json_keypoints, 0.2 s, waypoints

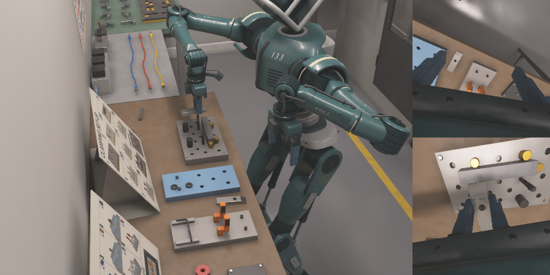R 344 -122 127, 0 0 -100, 14 99 0, 25. L 269 351 226, 0 0 -100, 0 100 0, 110. Base. Camera 920 1332 1108, -31 -75 -58, -91 41 -3
{"right": {"points": [343.9, -121.7, 247.3, 340.7, -144.1, 127.3, 347.0, -99.1, 127.3]}, "left": {"points": [268.7, 350.8, 346.2, 268.8, 415.9, 226.2, 268.8, 285.9, 226.1]}, "base": [0.0, 0.0, 0.000]}

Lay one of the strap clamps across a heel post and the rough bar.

{"right": {"points": [344.5, -120.8, 248.8, 342.3, -137.6, 128.8, 347.1, -104.1, 128.8]}, "left": {"points": [268.0, 350.9, 345.0, 268.0, 415.8, 225.0, 268.0, 285.8, 225.0]}, "base": [10.1, 29.4, -0.104]}
